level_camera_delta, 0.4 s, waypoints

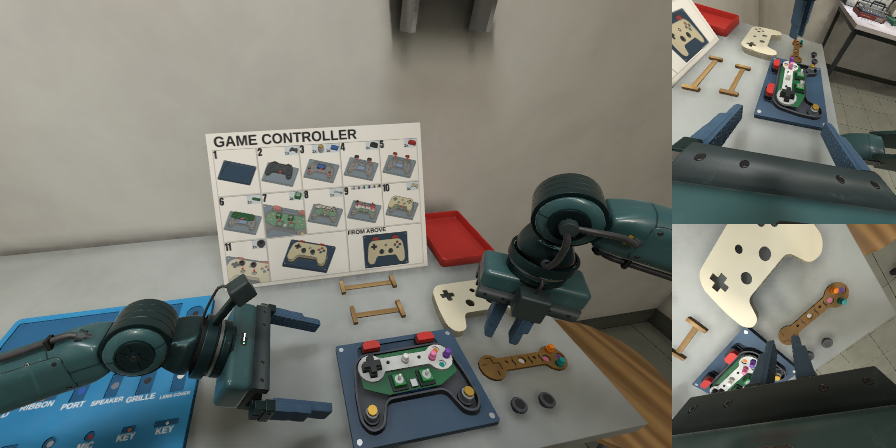R 242 377 263, 0 100 0, 93 0 -37, 22. L -29 387 220, 85 50 14, 16 0 -99, 110. Base. Head 0 36. Camera 450, 0 58 81, 100 0 0

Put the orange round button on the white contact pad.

R586511514500446500497 L500501500500500500500 B500500500
